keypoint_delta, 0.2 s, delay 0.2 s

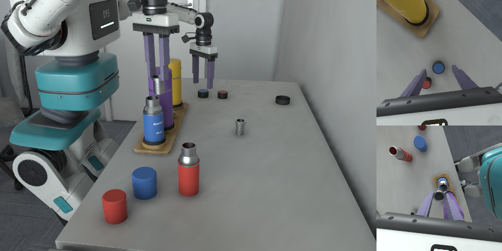R -86 268 907, 1 100 0, -79 1 62, 38. L 62 440 1355, 0 100 0, -60 0 80, 84. Base. Camera 501, 0 43 90, 100 0 0

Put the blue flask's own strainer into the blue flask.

R482501500468501524527499478 L500500500 B500500500
